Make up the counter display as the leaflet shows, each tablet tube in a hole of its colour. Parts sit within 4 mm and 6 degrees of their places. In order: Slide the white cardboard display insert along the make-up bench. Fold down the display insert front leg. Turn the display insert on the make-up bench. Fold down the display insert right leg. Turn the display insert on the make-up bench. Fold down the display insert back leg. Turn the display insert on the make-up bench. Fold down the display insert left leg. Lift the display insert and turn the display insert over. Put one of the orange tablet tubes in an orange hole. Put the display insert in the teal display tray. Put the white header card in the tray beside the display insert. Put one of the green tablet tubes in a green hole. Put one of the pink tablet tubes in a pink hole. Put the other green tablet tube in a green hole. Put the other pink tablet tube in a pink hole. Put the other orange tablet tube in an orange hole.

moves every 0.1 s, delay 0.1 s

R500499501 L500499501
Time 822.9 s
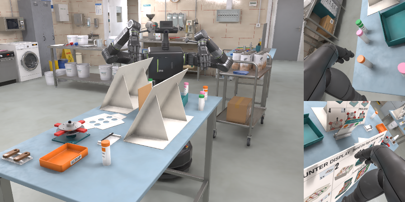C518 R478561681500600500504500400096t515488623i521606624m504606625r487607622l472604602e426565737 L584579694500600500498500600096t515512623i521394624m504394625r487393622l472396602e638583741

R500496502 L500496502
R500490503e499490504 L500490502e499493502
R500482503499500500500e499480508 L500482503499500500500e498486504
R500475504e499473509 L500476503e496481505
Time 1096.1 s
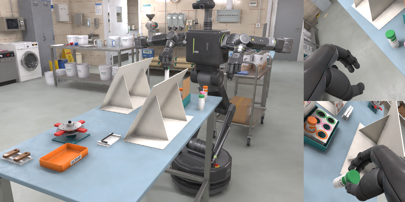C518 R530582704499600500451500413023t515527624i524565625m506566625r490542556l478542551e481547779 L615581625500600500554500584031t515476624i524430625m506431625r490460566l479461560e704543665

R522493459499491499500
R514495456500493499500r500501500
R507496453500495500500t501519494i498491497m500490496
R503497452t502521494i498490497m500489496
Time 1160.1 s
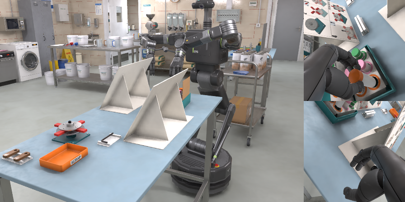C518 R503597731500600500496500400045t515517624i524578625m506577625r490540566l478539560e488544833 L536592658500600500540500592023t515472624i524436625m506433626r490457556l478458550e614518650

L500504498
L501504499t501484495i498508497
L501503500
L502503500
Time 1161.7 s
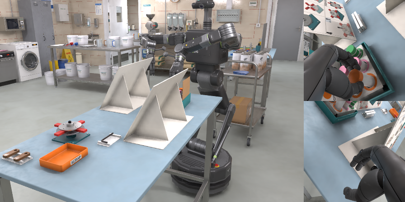C518 R503597731500600500496500400045t515517624i524578625m506577625r490540566l478539560e488544833 L536599658500600500540500592023t515473624i523436625m506433626r490457556l478458550e612522649

L501505500
L501505500m500509497
L501505500
L502505500
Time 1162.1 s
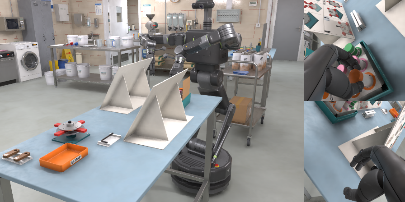C518 R503597731500600500496500400045t515517624i524578625m506577625r490540566l478539560e488544833 L536602658500600500540500592023t515473624i524436625m507433626r490457556l478458550e611523649

L502505500t501485496m500509497
L502505500
L501504499
L501504499i498507497m500508497
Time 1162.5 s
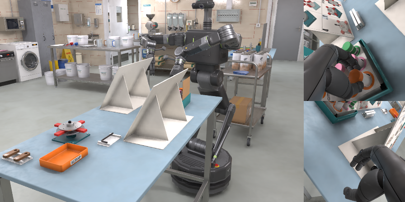C518 R503597731500600500496500400045t515517624i524578625m506577625r490540566l478539560e488544833 L536604658500600500540500592023t515473624i524436625m507433626r490457556l478458550e611525649

L501503500
L501499500
Lt501483495i499508498m500509497
hold
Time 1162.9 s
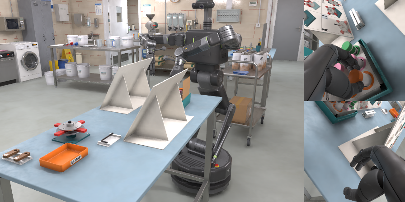C518 R503597731500600500496500400045t515517624i524578625m506577625r490540566l478539560e488544833 L536605658500600500540500592023t515473624i523436625m507433626r490457556l478458550e611525649

hold
L502499500
hold
hold
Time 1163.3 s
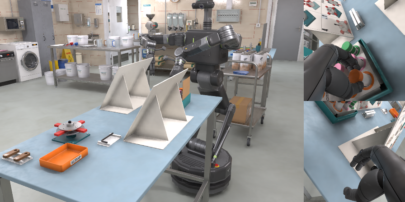C518 R503597731500600500496500400045t515517624i524578625m506577625r490540566l478539560e488544833 L536605658500600500540500592023t515473624i524436625m507433626r490457556l478458550e611525649

hold
L501500501
L501501502
L501502502
L501503501
L501502500
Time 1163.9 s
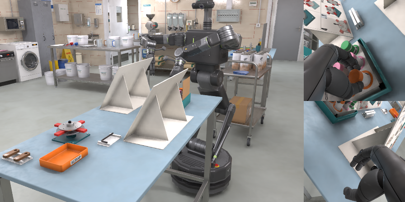C518 R503597731500600500496500400045t515517624i524578625m506577625r490540566l478539560e488544833 L536605658500600500540500592023t515473624i524436625m507433626r490457556l478458550e611526649

L501501500
L501501500
hold
L502501500
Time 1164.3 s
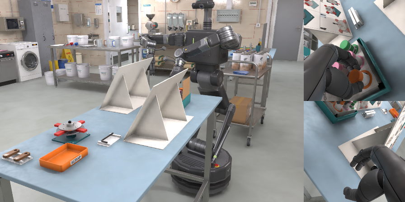C518 R503597731500600500496500400045t515517624i524578625m506577625r490540566l478539560e488544833 L536606658500600500540500592023t515473624i524436625m507433626r490457556l478458550e610526649

Lt502482495i498509497m499510496
hold
hold
Lt502480494m500510496
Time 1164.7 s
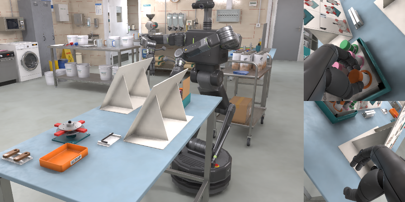C518 R503597731500600500496500400045t515517624i524578625m506577625r490540566l478539560e488544833 L536606658500600500540500592023t515473624i523436625m506434625r490457556l478458550e610527649

Lt501486496i499507498m500507497
Lt500496499i500502499m500502499
Lt500501500i500499500m500499500
Lt500501500i500498500m500499500
Lt500502500i500498500m500498500
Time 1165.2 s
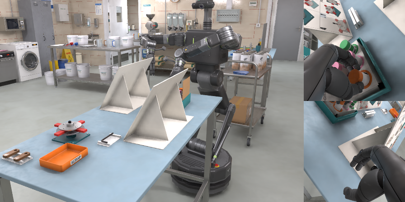C518 R503597731500600500496500400045t515517624i524578625m506577625r490540566l478539560e488544833 L536606658500600500540500592026t515474624i523435625m506432625r490457556l478458550e610527649

Lt500502500i500498500m500497500
L501500500t500504500i500494500m500495500r500501502l500501501
Lm500495500r500502504l500501503
Lt500502500m500496500r500503505l501502506
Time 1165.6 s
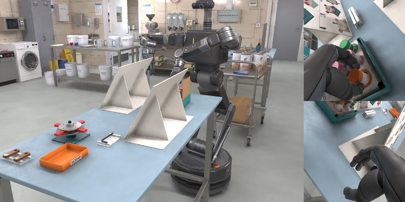C518 R503597731500600500496500400045t515517624i524578625m506577625r490540566l478539560e488544833 L536607658500600500540500592032t515477624i523431625m506429625r490458557l478459551e610527649

Lm500497500r500501506l500500504
L501498500m500499500l500501502
L501494500m500501500r500500502l500500502
L501489500r500500502
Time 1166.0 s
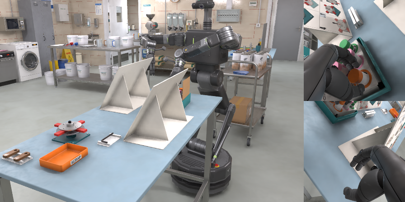C518 R503597731500600500496500400045t515517624i524578625m506577625r490540566l478539560e488544833 L536607658500600500540500592037t515479624i523428625m506426625r490459563l478460556e610527649

L501483500m500502500r500500502
L501479500r500500502l500500502
L502481500r500500502
L502485500
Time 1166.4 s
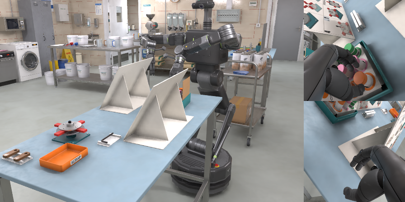C518 R503597731500600500496500400045t515517624i524578625m506577625r490540566l478539560e488544833 L536600658500600500540500592036t515479624i523428625m506428625r490459565l478460558e612524649

Ll501501501
hold
L501499500
hold
Lt500501500i500499500m500499500
L502495502t500506500i500493500m500494500
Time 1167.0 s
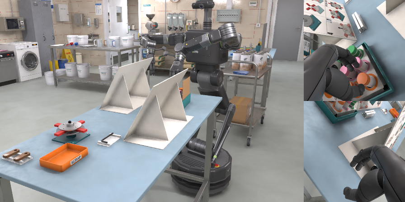C518 R503597731500600500496500400045t515517624i524578625m506577625r490540566l478539560e488544833 L536598658500600500540500592036t515479624i523428625m506428625r490459566l479461559e613522649

L504489505t500512500i500488500m500488500e502491502
L508483511t500516500i500484500m500484500
L511478518500499501500
L514478525500496501500
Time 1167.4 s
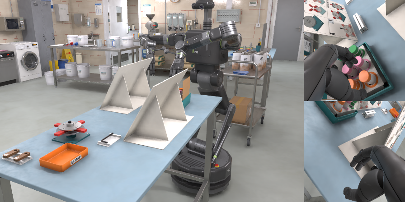C518 R503597731500600500496500400045t515517624i524578625m506577625r490540566l478539560e488545833 L537593661500600500540500592062t515491625i524414625m506415625r490459566l479461559e613519650

L516482528500494500500e495485507
L517487531500493499500
L518490531500493499500
L518493531501493500500
